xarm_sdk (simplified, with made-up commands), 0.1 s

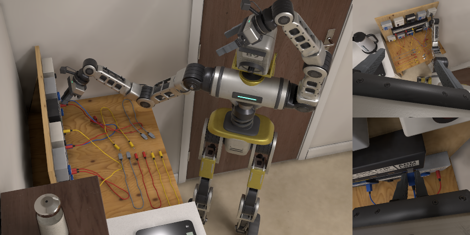R 119 -787 159, 29 -53 -79, -87 -49 1, 16. L 273 -103 735, 4 -75 -67, -99 6 -12, 110. Base. Camera 1516 1 1646, -69 -14 -71, -24 97 5
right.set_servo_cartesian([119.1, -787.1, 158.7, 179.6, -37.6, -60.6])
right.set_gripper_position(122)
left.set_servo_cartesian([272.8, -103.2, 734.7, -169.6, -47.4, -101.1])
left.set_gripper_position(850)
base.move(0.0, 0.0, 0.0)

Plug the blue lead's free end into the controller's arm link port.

right.set_servo_cartesian([120.1, -788.4, 159.7, 179.6, -38.0, -60.6])
right.set_gripper_position(0)
left.set_servo_cartesian([273.0, -103.2, 734.7, -169.6, -47.4, -101.1])
